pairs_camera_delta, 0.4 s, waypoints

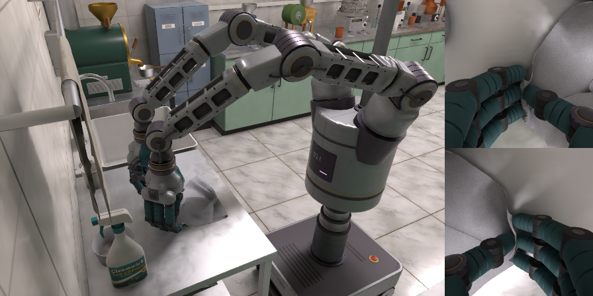R -278 164 1288, 1 85 52, -95 -16 28, 0, tips 0 -21 231, 37 4 233, 0 7 234, -37 1 233. L -187 263 1124, 0 85 52, 32 -49 81, 0, tips 0 21 231, 37 -2 233, 0 -7 234, -37 -3 233. Camera 1695, 0 -86 -52

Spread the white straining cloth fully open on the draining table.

R: position x=+4 y=+3 z=+3 rotation rx=+0.3 ry=-0.1 rz=+0.1 thumb thumb_x=+0 thumb_y=+7 thumb_z=-2 index index_x=+0 index_y=-1 index_z=+0 middle middle_x=+0 middle_y=-3 middle_z=-1 ring ring_x=+0 ring_y=-1 ring_z=+0 | L: position x=+3 y=+2 z=+4 rotation rx=-0.5 ry=+0.1 rz=-0.1 grip=-1 thumb thumb_x=+0 thumb_y=-7 thumb_z=-3 index index_x=+0 index_y=+1 index_z=-1 middle middle_x=+0 middle_y=+4 middle_z=-2 ring ring_x=+0 ring_y=+1 ring_z=-1
